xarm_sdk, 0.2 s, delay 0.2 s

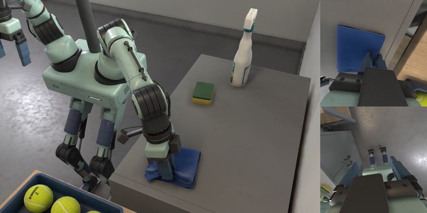R 296 23 1095, 0 0 -100, 0 -100 0, 94. L 376 582 935, -3 21 -98, 98 19 1, 21. Camera 872 791 1581, -71 -33 -63, -43 91 0
right.set_servo_cartesian([296.3, 23.4, 1094.9, -180.0, 0.0, 0.1])
right.set_gripper_position(850)
left.set_servo_cartesian([376.3, 581.8, 934.7, 179.6, -12.1, 101.1])
left.set_gripper_position(190)

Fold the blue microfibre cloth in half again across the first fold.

right.set_servo_cartesian([296.4, 23.4, 1094.8, -180.0, 0.0, 0.1])
left.set_servo_cartesian([371.0, 580.4, 932.9, 179.9, -12.0, 101.0])
left.set_gripper_position(47)
